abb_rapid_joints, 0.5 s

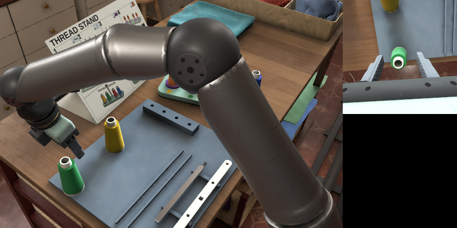R joints 0 35 17 85 -26 67 -64, 603 54 166, -1 -25 -97, -100 2 0, 64. Torso joints 480. Base. Camera 103 335 762, 42 -60 -68, -81 -59 1
MoveAbsJ [0.4,34.8,16.9,85.4,-25.7,67.4,-63.8], vmax, fine, tool0;
g_MoveTo 63.6;
Set_torso [480.0];
Set_base [0.0,0.0,0.0];

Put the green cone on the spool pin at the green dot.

MoveAbsJ [-1.7,36.7,16.9,83.2,-26.5,68.1,-62.5], vmax, fine, tool0;
Set_base [0.0,-0.2,0.0];
